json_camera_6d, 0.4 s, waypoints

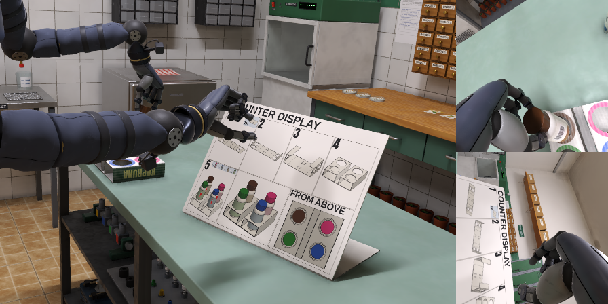R 39 -50 1012, 85 28 45, -8 -78 62, 20, tips 15 22 124, 15 71 125, 6 43 74, -10 40 66, -21 39 59. L -248 -130 1576, -30 95 2, -61 -18 -77, 23, tips 17 -21 124, 16 -72 125, 6 -45 63, -10 -42 56, -22 -42 51. Base. Camera 510, 6 -96 -29
{"right": {"position": [0.039, -0.050, 1.012], "rotation": [-0.528, 0.560, 0.638, -0.076, -0.780, 0.622], "gripper": 0.020, "thumb": [0.015, 0.022, 0.124], "index": [0.015, 0.071, 0.125], "middle": [0.006, 0.043, 0.074], "ring": [-0.010, 0.040, 0.066], "little": [-0.021, 0.039, 0.059]}, "left": {"position": [-0.248, -0.130, 1.576], "rotation": [0.732, 0.240, -0.638, -0.612, -0.180, -0.770], "gripper": 0.023, "thumb": [0.017, -0.021, 0.124], "index": [0.016, -0.072, 0.125], "middle": [0.006, -0.045, 0.063], "ring": [-0.010, -0.042, 0.056], "little": [-0.022, -0.042, 0.051]}, "base": [0.000, 0.000, 0.000]}

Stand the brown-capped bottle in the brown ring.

{"right": {"position": [0.040, -0.050, 1.013], "rotation": [-0.528, 0.560, 0.638, -0.079, -0.781, 0.620], "gripper": 0.020, "thumb": [0.015, 0.022, 0.124], "index": [0.015, 0.071, 0.125], "middle": [0.006, 0.043, 0.073], "ring": [-0.010, 0.040, 0.067], "little": [-0.022, 0.039, 0.059]}, "left": {"position": [-0.250, -0.129, 1.572], "rotation": [0.731, 0.238, -0.639, -0.609, -0.193, -0.769], "gripper": 0.007, "thumb": [0.021, -0.058, 0.111], "index": [0.021, -0.036, 0.111], "middle": [0.006, -0.044, 0.064], "ring": [-0.010, -0.042, 0.056], "little": [-0.021, -0.042, 0.051]}, "base": [0.000, 0.000, 0.001]}
